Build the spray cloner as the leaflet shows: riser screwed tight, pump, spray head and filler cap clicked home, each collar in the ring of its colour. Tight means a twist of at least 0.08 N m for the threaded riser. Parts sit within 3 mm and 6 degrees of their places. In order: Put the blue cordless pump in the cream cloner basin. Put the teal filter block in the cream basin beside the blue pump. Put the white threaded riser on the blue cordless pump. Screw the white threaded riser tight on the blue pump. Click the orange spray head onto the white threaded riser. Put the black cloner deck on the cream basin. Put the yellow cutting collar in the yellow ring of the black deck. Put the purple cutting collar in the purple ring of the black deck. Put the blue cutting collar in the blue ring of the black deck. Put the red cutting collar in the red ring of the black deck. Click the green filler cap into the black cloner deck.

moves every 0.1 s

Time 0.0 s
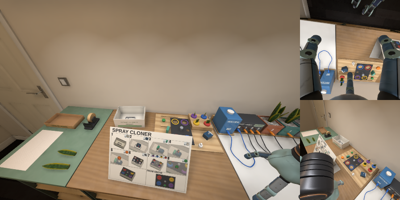C535 R598604278500600501413500550142t500418647i571541647m429541647e552513211 E529535

hold
E490503
E466511
E433521
E400532
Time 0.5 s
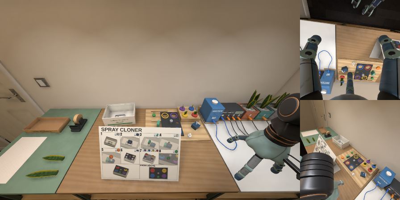C538 R588603295500600501406500534142t500418647i571541647m429541647e554511221 E519538

E379538
E374540
E385536
E412528
E447517
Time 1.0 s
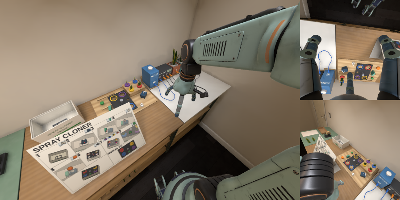C549 R535599334500600500403500475142t500418647i571541647m429541647e548507254 E485549

hold
hold
hold
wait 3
R500499500
R500493501e500493500
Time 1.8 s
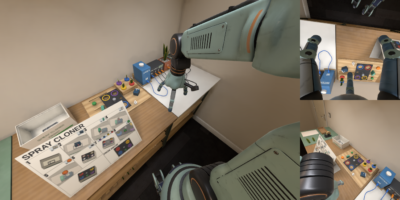C550 R529598336500600500405500470142t500418647i571541647m429541647e547507256 E482550

R500483502501500500500e500483500
R499478503e500476500
R499480502e500476501
R500485500e500479502
R501493498499500500500e500488502
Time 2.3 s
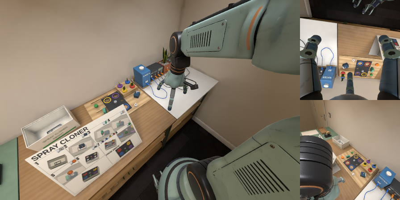C550 R529598338500600502405500470142t500418647i571541647m429541647e547506257 E482550

R501500497
hold
hold
hold
hold
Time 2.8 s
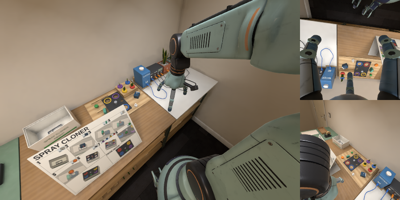C550 R529599337499600501405500470142t500418647i571541647m429541647e547506258 E482550

B501501501
B502505505
B503510509
B505515514
B506520518
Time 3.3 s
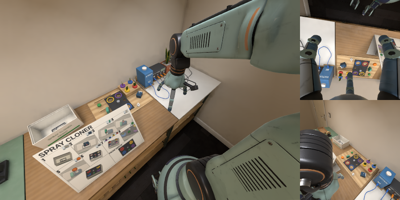C550 R529599337499600501405500470142t500418647i571541647m429541647e547506258 E482550

B507524523
B508527526
B510530529
R499500500 B511533531
B511535533
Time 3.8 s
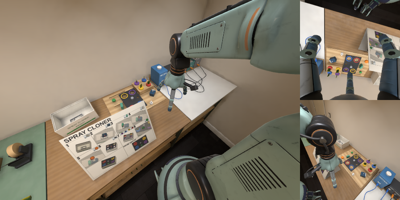C550 R529599337500600501405500470142t500418647i571541647m429541647e547506258 E482550

B511537534
B511538535
B511537535
B510536534
B510535533
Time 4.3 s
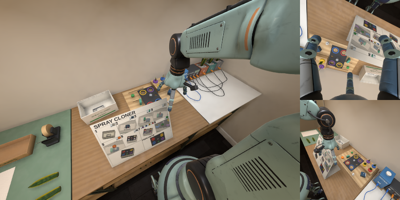C550 R529599337500600501405500470142t500418647i571541647m429541647e547506258 E482550

B510533531
B509530528
B508526525
B508523522
B506519518
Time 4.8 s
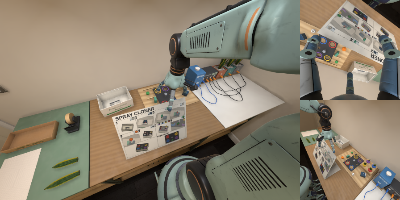C550 R529599337500600501405500470142t500418647i571541647m429541647e547506258 E482550

B505514514
B503509509
B501505504
hold
hold
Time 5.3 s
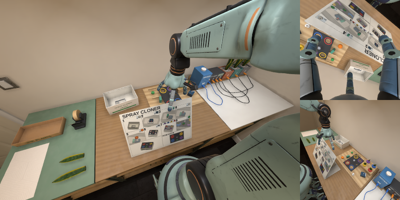C550 R529599337500600501405500470142t500418647i571541647m429541647e547506258 E482550

hold
hold
hold
hold
R508498508t500508500i493496500m507496500
